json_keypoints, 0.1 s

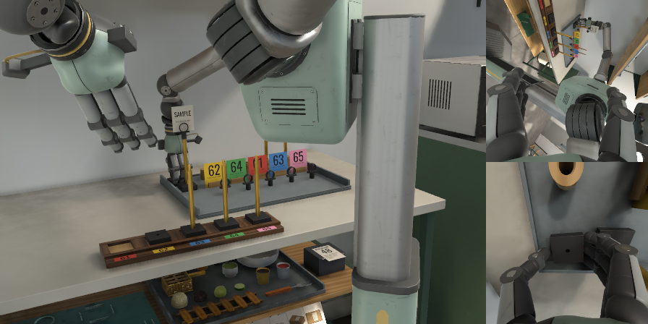R 589 -523 34, 0 0 -100, -75 66 0, 55, tips 0 -37 145, 23 35 147, 0 35 146, -23 35 147. L 206 366 450, 11 -87 -47, 24 -44 87, 126, tips 0 76 145, 23 -74 147, 0 -74 147, -23 -74 147. Base. Camera -145 944 527, 31 -91 -27, -95 -31 -3
{"right": {"points": [589.3, -523.0, 154.4, 617.5, -547.3, 34.4, 561.5, -498.1, 34.4], "thumb": [0.0, -37.1, 145.1], "index": [23.0, 34.9, 146.6], "middle": [0.0, 35.1, 146.5], "ring": [-23.0, 35.0, 146.7]}, "left": {"points": [193.2, 471.0, 506.9, 223.5, 334.0, 513.5, 188.7, 398.1, 386.9], "thumb": [0.0, 75.7, 144.9], "index": [23.0, -74.0, 146.6], "middle": [0.0, -74.0, 146.6], "ring": [-23.0, -74.0, 146.6]}, "base": [0.0, 0.0, 0.000]}

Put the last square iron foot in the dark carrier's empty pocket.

{"right": {"points": [590.3, -523.5, 152.3, 618.5, -547.8, 32.3, 562.6, -498.8, 32.3], "thumb": [0.0, -36.6, 145.0], "index": [23.0, 34.4, 146.8], "middle": [0.0, 34.9, 146.4], "ring": [-23.0, 34.6, 146.8]}, "left": {"points": [193.2, 471.1, 506.9, 223.6, 334.1, 513.5, 188.8, 398.2, 386.9], "index": [23.0, -74.1, 146.5], "middle": [0.0, -74.1, 146.5], "ring": [-23.0, -74.1, 146.5]}}
